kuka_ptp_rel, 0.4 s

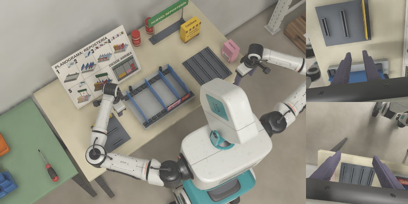R joints 106 77 -95 125 -81 97 37, 349 -330 191, 0 0 -100, -19 98 0, 85. L joints 82 52 -81 91 -94 93 -42, 502 300 120, 0 -1 -100, 99 16 0, 30. Torso joints 405. Base. Camera -216 402 1852, 36 -15 -92, -44 -90 -3

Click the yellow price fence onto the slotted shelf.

R: PTP_REL {A1 -0.52, A2 0.19, A3 -0.37, A4 0.23, A5 -0.62, A6 -0.66, A7 -0.05}
L: PTP_REL {A1 -2.94, A2 2.62, A3 -1.62, A4 -11.13, A5 -0.97, A6 -5.42, A7 -13.52}
SET_torso({t1 4.8})
